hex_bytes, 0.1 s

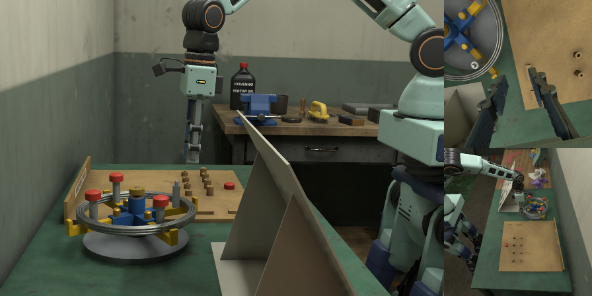R -56 242 1092, -6 100 -1, -18 0 98, 39. Base. Camera 1249, 1 21 98, 100 -4 0

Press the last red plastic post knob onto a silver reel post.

7968AC830800800800B70800800800
